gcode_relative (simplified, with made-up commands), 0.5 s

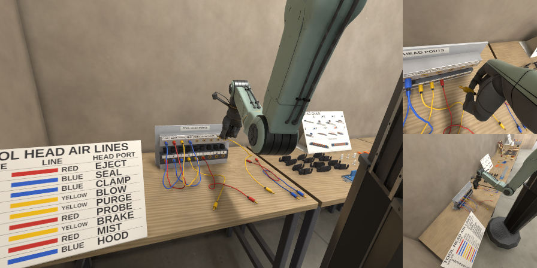R 364 -406 184, 18 33 -93, -1 -94 -34, 1, tips 22 42 128, 25 69 130, 8 54 76, -13 51 68. Base. Camera 103 386 491, 41 -85 -32, -89 -45 6

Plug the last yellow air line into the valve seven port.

G91 G1 X9.9 Y-2.8 Z-32.9 A3.1 B0.3 C-10.6 S0.5
